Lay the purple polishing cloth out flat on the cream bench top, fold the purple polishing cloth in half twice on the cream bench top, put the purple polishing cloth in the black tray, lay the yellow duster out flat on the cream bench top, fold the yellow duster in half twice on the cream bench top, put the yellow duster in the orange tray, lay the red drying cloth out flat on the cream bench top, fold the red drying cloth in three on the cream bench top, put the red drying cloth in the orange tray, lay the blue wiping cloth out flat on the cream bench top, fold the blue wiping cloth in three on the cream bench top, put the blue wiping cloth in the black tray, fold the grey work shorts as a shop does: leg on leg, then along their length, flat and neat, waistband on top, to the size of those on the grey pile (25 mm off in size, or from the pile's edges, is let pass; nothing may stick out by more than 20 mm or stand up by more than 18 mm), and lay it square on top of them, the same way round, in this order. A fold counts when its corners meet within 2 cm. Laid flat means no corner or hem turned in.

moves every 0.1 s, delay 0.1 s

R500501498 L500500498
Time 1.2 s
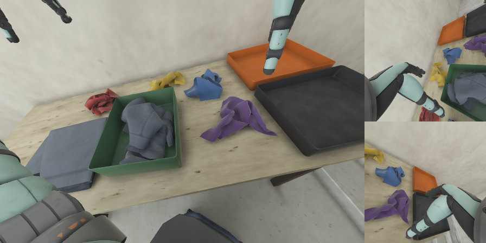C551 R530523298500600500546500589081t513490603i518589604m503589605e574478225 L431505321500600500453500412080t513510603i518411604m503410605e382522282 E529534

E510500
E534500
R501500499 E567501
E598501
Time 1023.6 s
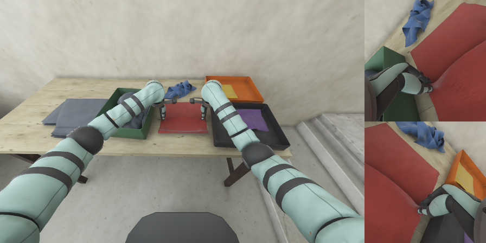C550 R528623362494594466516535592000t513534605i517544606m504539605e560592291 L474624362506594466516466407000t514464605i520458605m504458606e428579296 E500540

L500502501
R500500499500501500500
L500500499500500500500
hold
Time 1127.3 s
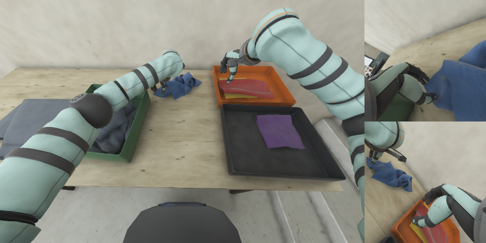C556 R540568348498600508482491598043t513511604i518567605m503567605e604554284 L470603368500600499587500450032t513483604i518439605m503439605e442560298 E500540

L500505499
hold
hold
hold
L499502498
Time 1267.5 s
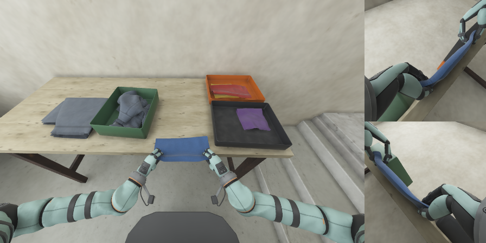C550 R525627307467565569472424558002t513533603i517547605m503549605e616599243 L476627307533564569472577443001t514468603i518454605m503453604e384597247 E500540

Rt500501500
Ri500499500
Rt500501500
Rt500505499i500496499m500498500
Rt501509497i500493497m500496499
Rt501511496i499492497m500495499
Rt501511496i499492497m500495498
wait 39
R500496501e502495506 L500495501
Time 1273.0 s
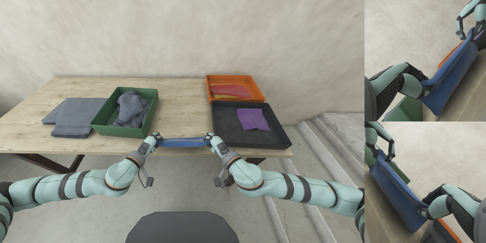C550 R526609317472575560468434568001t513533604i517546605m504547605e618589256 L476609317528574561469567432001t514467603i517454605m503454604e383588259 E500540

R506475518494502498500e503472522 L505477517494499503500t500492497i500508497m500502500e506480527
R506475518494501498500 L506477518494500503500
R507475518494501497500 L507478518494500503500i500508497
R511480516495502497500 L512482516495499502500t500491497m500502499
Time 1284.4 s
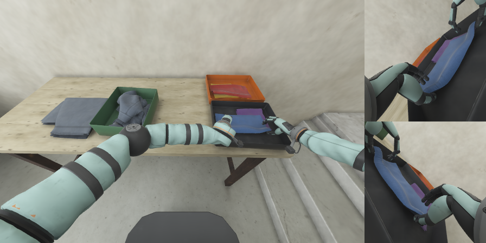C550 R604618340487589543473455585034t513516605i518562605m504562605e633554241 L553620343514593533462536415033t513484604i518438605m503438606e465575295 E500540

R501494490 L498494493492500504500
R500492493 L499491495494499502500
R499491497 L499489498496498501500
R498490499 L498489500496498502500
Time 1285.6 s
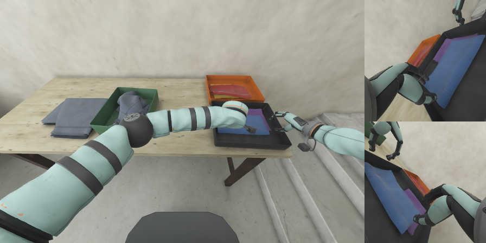C550 R605606336487589543473455585034t513516605i518562605m504562605e634542237 L553607341505599514465515407033t513484604i518438605m503438606e468566297 E500540

L499499499
hold
hold
hold
R501497501 L492496500
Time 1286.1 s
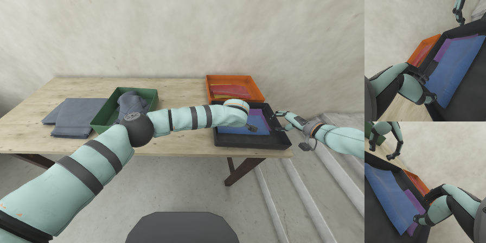C550 R605606336487589543473455585034t513516605i518562605m504562605e634541237 L553606341504599513466514407033t513484604i518438605m503438606e469565297 E500540

R504494503500499500500 L485492501501499500500
R508491504499498500500 L477487502501498500500
R512489505499498499500 L472483503501497500500
R513488505499498499500e502514495 L471480503501497499500
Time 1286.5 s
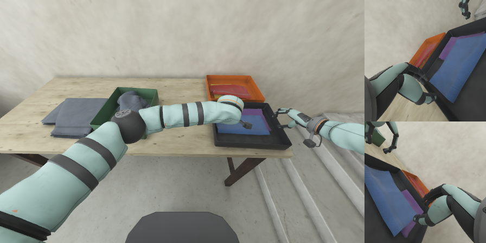C550 R608603338486590541471456585034t513516605i518562605m504562605e634546235 L545602342504599514468515406033t513484604i518438605m503438606e463565299 E500540

R513487505499497500500 L471480503501497499500e475490508
R512487506500497500500 L471480503501497500500
R511488505500498499500 L472479502501497501500
R509491504499498499500 L476485501501497500500
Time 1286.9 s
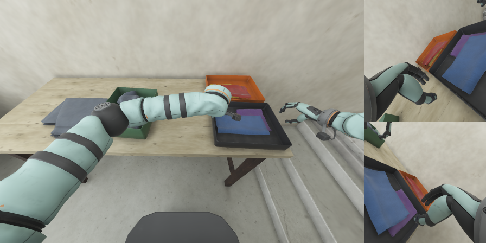C550 R614597341485590540468457584034t513516605i518562605m504562605e635553233 L533592344505598517472518405033t513484604i518438605m503438606e451561302 E500540

R506493503 L482490501
R503496501 L490495501
hold
hold
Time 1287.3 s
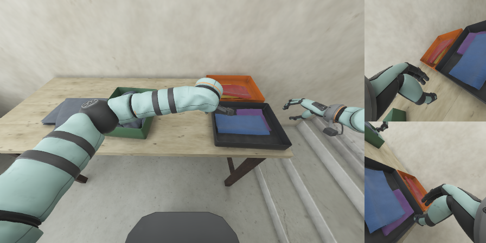C550 R616594342485591539466458584034t513516605i518562605m504562605e635554234 L527588344505598518474518405033t513484604i518438605m503438606e444560303 E500540

hold
hold
R493501503497500499500i500501500m500501500
R488501507494502498500
R483501511491504497500
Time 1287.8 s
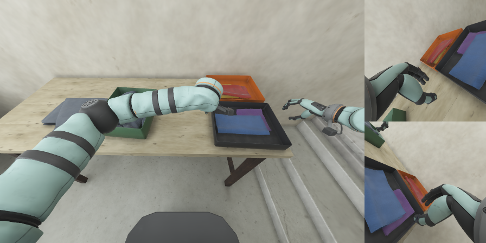C550 R615595343485592537466460585034t513516605i518563605m504562605e634553236 L527588345504598517474518405033t513484604i518438605m503438606e444560303 E500540

R479501512489505497500
R478501513488506496500
R477501514487506496500
R476501515487506496500
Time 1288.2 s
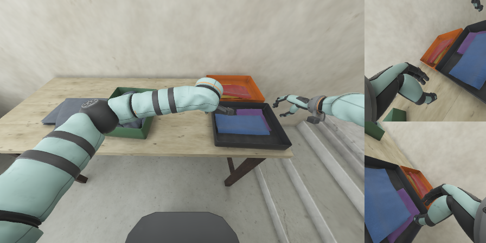C550 R607596348492597523471476593035t513516605i518563605m504563605e632547246 L527588345504598517474518405033t513484604i518438605m503438606e445559303 E500540

R475502515487506496500
R475505515487506497500
R475508514488506497500
R475511514488506498500
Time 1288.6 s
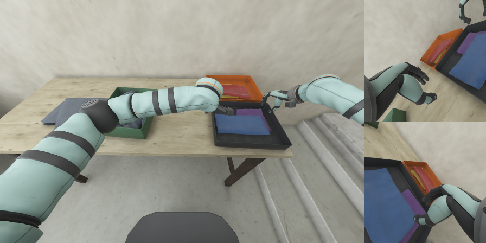C550 R597597354498600502479497598035t513516605i518563605m504563605e627552261 L527588344504598517474518405033t513484604i518438605m503438606e445559303 E500540

R476513514487507498500
R476513513487507498500
R476514513488506499500
R476514512488506499500
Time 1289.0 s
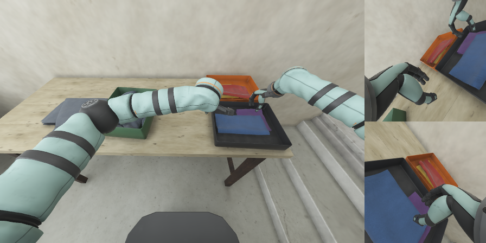C550 R587603360501598482489518598035t513516605i518563605m504563605e617556276 L527588344504598517474518405033t513484604i518438605m503438606e445559303 E500540

R476514512488507498500
R475514513488507498500
R477514512489506498500
R486514507493503499500
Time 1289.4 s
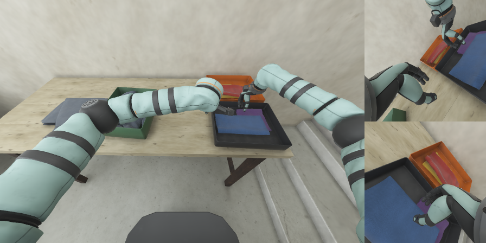C550 R576609365499593463499537593035t513516605i518563605m504563605e602558290 L527588344504598517474518405033t513484604i518438605m503438606e445559303 E500540

R495514501
R499514498 L500500498
R500515498
R499515499
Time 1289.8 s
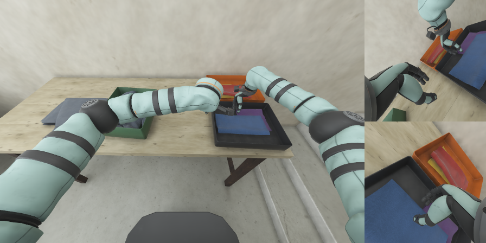C550 R573615367499590457502543590035t513516605i518563605m504563605e595561294 L527588344504598517474518405033t513484604i518438605m503438606e445559303 E500540

R498514499
R499511498
R500508498
R499504499
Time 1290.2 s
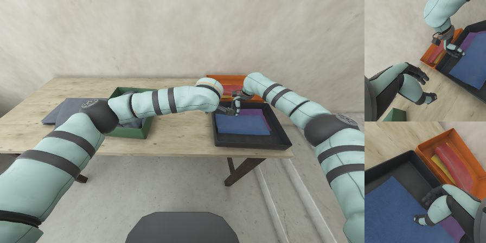C550 R573621367499590457502543590035t513516605i518563605m504563605e594564294 L527588344504598517474518405033t513484604i518438605m503438606e445559303 E500540

hold
R499500499
hold
hold
R502498499500501500500
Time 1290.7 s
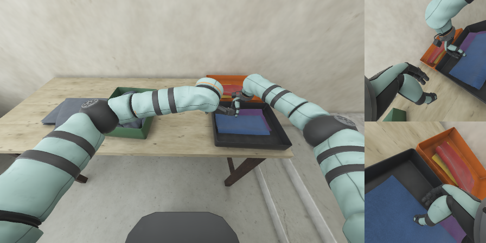C550 R573622367499591458502542591035t513516605i518563605m504563605e594564294 L527588344504598517474518405033t513484604i518438605m503438606e445559303 E500540

R505494498
R507491497
R510489497499500499500
R515492498
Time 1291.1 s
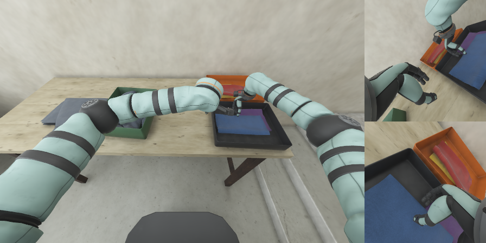C550 R575620367499591458503542591035t513516605i518563605m504563605e595563293 L527588344504598517474518405033t513484604i518438605m503438606e445559303 E500540

R520496498500501500500
R523499498
R524499498
R526499498
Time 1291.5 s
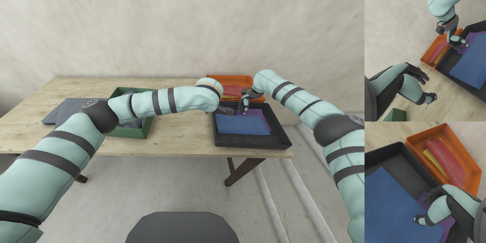C550 R583617366498590457503543590035t513516605i518563605m504563605e598562292 L527588344504598517474518405033t513484604i518438605m503438606e445559303 E500540

R526499497
R524499497
R524499498
R524500498
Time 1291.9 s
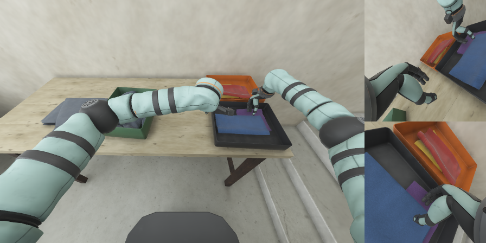C550 R595617366498590457503543590035t513516605i518563605m504563605e600561290 L527588344504598517474518405033t513484604i518438605m503438606e445559303 E500540

R524500498
R520502499
R514504499
R509507499
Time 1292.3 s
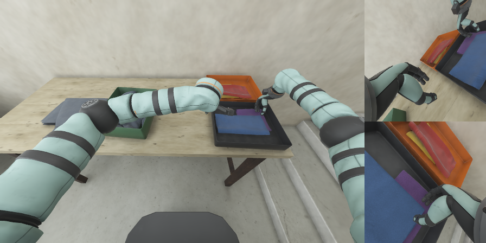C550 R605617366498590457503543590035t513516605i518563605m504563605e600561291 L527588344504598517474518405033t513484604i518438605m503438606e445559303 E500540

R505509499
R504509498
R504509497
R502507498
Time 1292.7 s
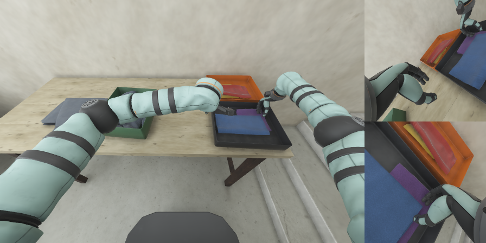C550 R609621365498590457503543590035t513516605i518563605m504563605e598562292 L527588344504598517474518405033t513484604i518438605m503438606e445559303 E500540

R501505499
hold
hold
hold
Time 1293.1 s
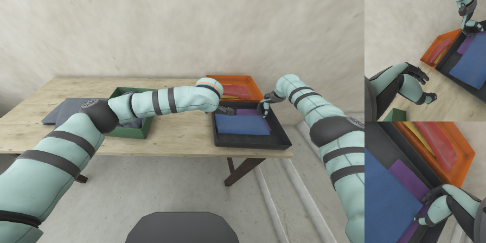C550 R610623366498590457503543590034t513516605i518563605m504563605e596563293 L527588344504598517474518405033t513484604i518438605m503438606e445559303 E500540

R500501497
R500501496500499500500
R500502494m499501501
R500502493
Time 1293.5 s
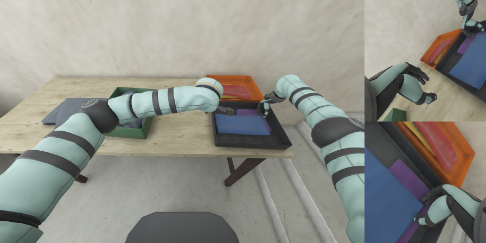C550 R610623365499590457503543590034t513516605i518563605m504563605e598563292 L527588344504598517474518405033t513484604i518438605m503438606e445559303 E500540

R500502493i500501500e512499493
R500502493500500500500
R500502493i501502500
R500502493m500502500
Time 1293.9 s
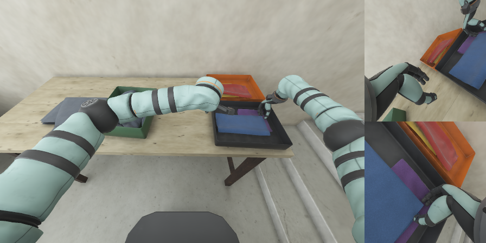C550 R610622363499591458503542591034t513516605i517562605m503562605e603562288 L527588344504598517474518405033t513484604i518438605m503438606e445559303 E500540

R499502494
R499502495m500502500
Ri500501501
hold
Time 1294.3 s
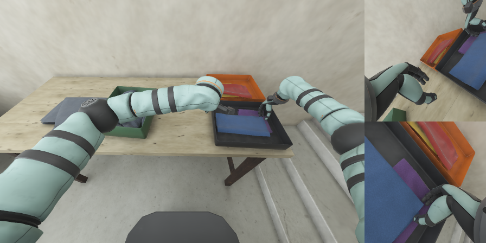C550 R610622361499591458503542591035t513516605i518563605m503563605e606562286 L527587344504598517474518405033t513484604i518438605m503438606e445559303 E500540

hold
hold
R500495498
R500489498
R499490499
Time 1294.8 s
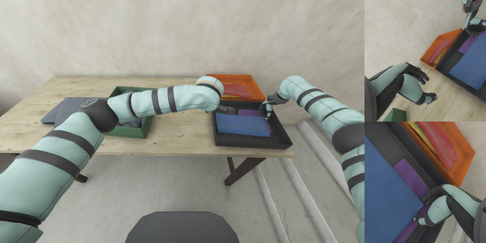C550 R611621361499591457503543590036t513516605i518564606m503564605e606562286 L527587344504598517474518405033t513484604i518438605m503438606e445559303 E500540

Ri500499500m500499500
hold
hold
R498500498503499500500t500497500i500502500m500502500
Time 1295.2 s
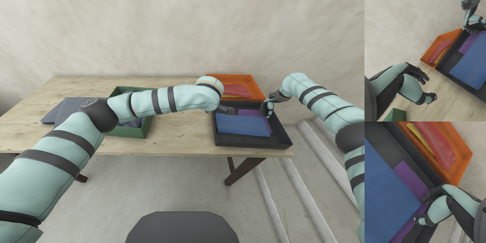C550 R610619361499590457503543590035t513516605i518563606m503564605e607561286 L527587344504598517474518405033t513484604i518438605m503438606e445559303 E500540

R497499498507498500500t500495500i500504500m500504500
R495498497510497500500t500496500
R494498497512497500500
R493498497513497500500
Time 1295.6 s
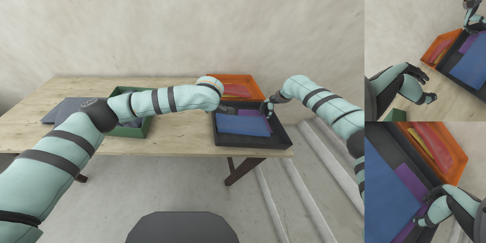C550 R609618360500594466500534594042t513512605i518566606m503567605e612561281 L527587344504598517474518405033t513484604i518438605m503438606e445559303 E500540

R493498497513497501500
R493500498513497501500
R494503497512497501500
R495507498510497501500
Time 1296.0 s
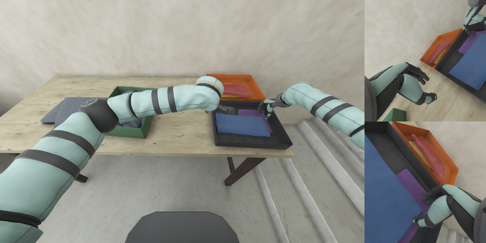C550 R607618361501599485496515599043t513511605i518567606m503567605e619561272 L527587344504598517474518405033t513484604i518438605m503438606e445559303 E500540

R496510498507498500500
R497510498505499500500
R497508499
R498506499501500501500
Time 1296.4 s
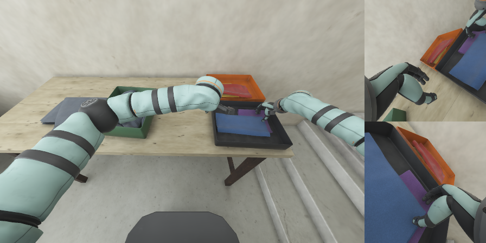C550 R605621360501600497492503600043t513511605i518567606m503567605e622563268 L527587344504598517474518405033t513484604i518438605m503438606e445559303 E500540

R499504499
hold
hold
hold
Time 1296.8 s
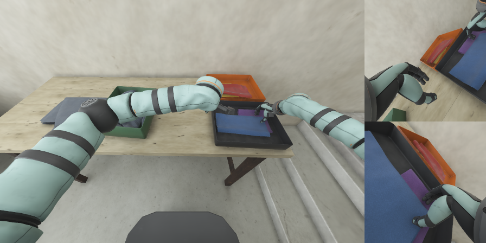C550 R605623360500600498492502600043t513511605i518567606m503567605e622564268 L527587344504598517474518405033t513484604i518438605m503438606e445559303 E500540

R499501499
hold
R499501499
R499502499
hold
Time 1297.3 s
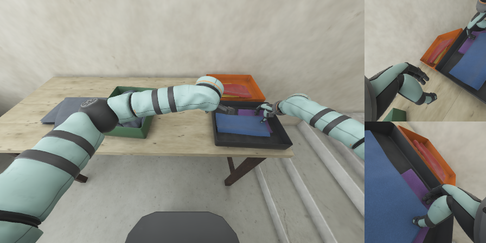C550 R605624360500600498492502600043t513511605i518567606m503567605e621564268 L527587344504598517474518405033t513484604i518438605m503438606e445559303 E500540

R500502499
Rt500499500
hold
R499501499
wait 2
R499502499
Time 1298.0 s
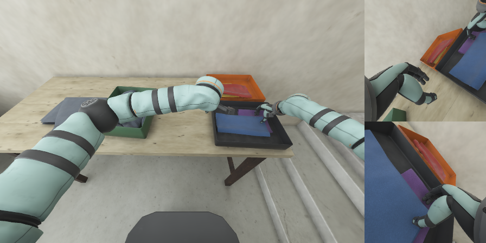C550 R605624360500600498492502600044t513511604i518567606m503567605e621565268 L527587344504598517474518405033t513484604i518438605m503438606e445559303 E500540

R499502499498500499500
hold
R499502499499500500500
R499502499
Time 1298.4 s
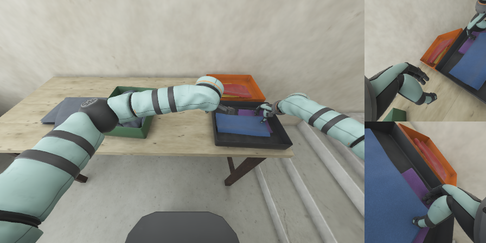C550 R605624360501600495492505600044t513511604i518567606m503567605e621565269 L527587344504598517474518405033t513484604i518438605m503438606e445559303 E500540

Ri500501499
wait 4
Rm501501500
R499502499499500500500
hold
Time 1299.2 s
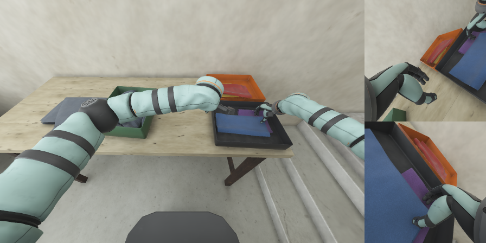C550 R605624361501600495492505600044t513511604i518568605m503567605e621565269 L527587344504598517474518405033t513484604i518438605m503438606e445559303 E500540

hold
Rm500501500
hold
hold
Rm499500500
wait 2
R499503499499500499500
R499502499498500499500
R500502499498500500500i500500501m500501501
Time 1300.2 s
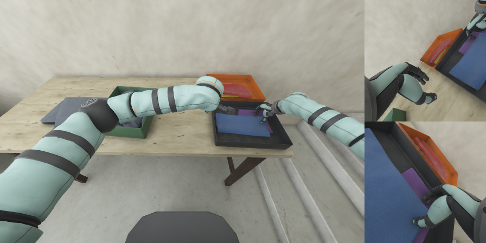C550 R605624361501600494493506600044t512511604i518568605m503568605e620565270 L527587344504598517474518405033t513484604i518438605m503438606e445559303 E500540

Rt501500500i500499501
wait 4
R499502499
R499502499500500500500m501501500
hold
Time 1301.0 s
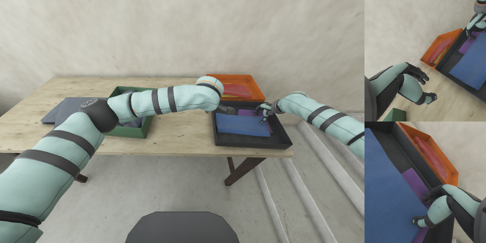C550 R605624361501600493493507599044t513511604i518567606m503567605e620564270 L527587344504598517474518405033t513484604i518438605m503438606e445559303 E500540

Ri500500499
R499502498
Rt499500500
Rm500501501
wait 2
R499502497t500494500i500506500m499507500
R499502494501500500500t500492500m499509500
R499502494t500492500m499509500
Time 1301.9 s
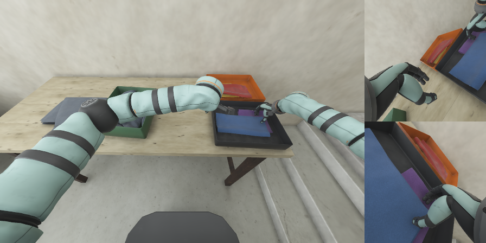C550 R605624360501600493493507599046t512510604i518569605m504569605e620564269 L527587344504598517474518405033t513484604i518438605m503438606e445559303 E500540

Rt500494500m500507500
R500502498
hold
Rt501499500
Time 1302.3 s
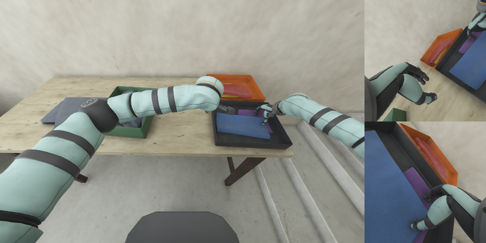C550 R605624359501600494493506600060t512502605i518573605m503575605e621564268 L527587344504598517474518405033t513484604i518438605m503438606e445559303 E500540

Rm500502501
Rt501500500
Rt500501500
hold
R499499499t500502500m500501501
R499495499
R500489498501499500500t500502500
R501484495503499500500m500498500
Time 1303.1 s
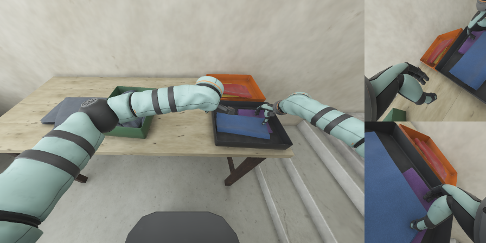C550 R605622359501600494492506600059t513504605i518573605m503576606e622563268 L527587344504598517474518405033t513484604i518438605m503438606e445559303 E500540

R503482491504498501500m500498499
R506482488506497501500m500498499
R507484485507496501500
R506485485508496501500
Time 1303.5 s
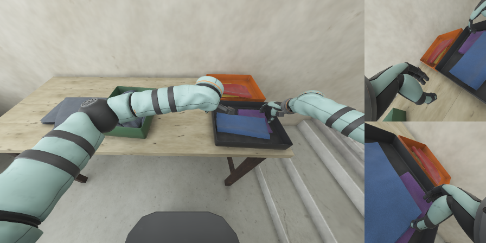C550 R608614355500600502489498599057t513505605i518573605m503574605e626559262 L527587344504598517474518405033t513484604i518438605m503438606e445559303 E500540

R506486486508497501500
R507485486507496502500
R507485486507496502500
R507485486508496501500
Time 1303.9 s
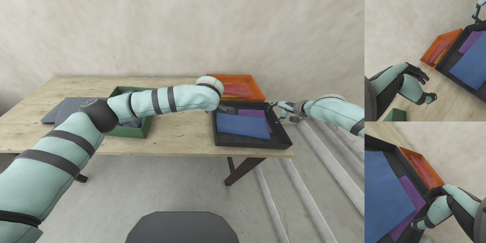C550 R611608349498599514483486598056t513505605i518573605m503574605e631552252 L527587344504598517474518405033t513484604i518438605m503438606e445559303 E500540

R506487488507497501500
R504490491505498501500
R502494495503498501500
R500498497
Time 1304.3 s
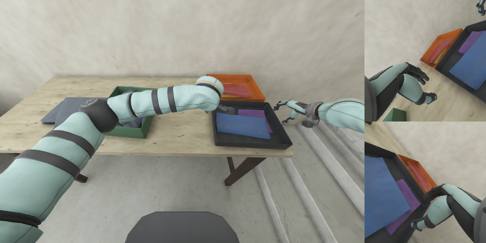C550 R613602346496597523479477595056t513505605i518573605m503574605e633546245 L527587344504598517474518405033t513484604i518438605m503438606e445559303 E500540

hold
hold
R497504501499503500500t500498500i500503501m500502500
R495507503497506500500t500492500i500509501m500508500
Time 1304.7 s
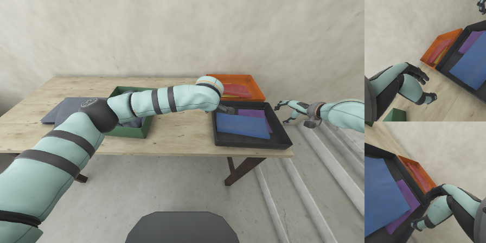C550 R613602345495597523480477595057t513505605i518573605m503574605e633545244 L527587344504598517474518405033t513484604i518438605m503438606e445559303 E500540

R493511505495509500500t500487499i500513500m500513500
R492514507493512500500t500488499i500511499m500513500
R492515508493513499500t500492499
R492514509494513499500i500502499
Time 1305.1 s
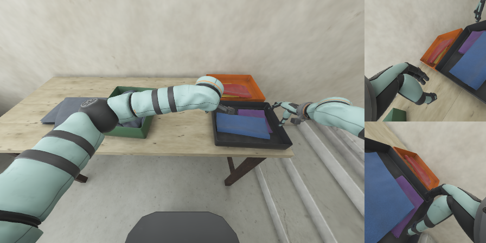C550 R611608348498599515494485599081t513491604i518588605m503588605e632549248 L527587344504598517474518405033t513484604i518438605m503438606e445559303 E500540

R492513509494513500500
R492514509494512500500
R493514506495509499500
R495513503496506499500
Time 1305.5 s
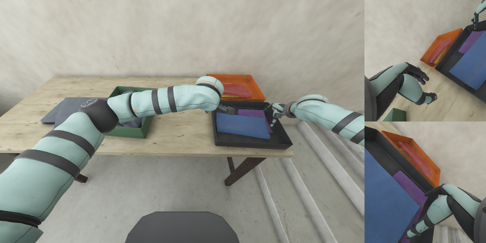C550 R608614352500600505513495599081t513489603i518586605m503590605e629557256 L527587344504598517474518405033t513484604i518438605m503438606e445559303 E500540

R497513501498503500500
R499513499500501500500
R499510499
R499507499
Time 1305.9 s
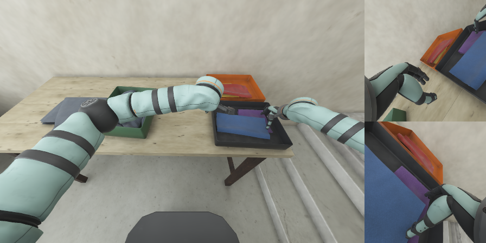C550 R607620352500600503517497599081t513489603i518585605m503590605e627561259 L527587344504598517474518405033t513484604i518438605m503438606e445559303 E500540

hold
hold
hold
R497503499
R496505499
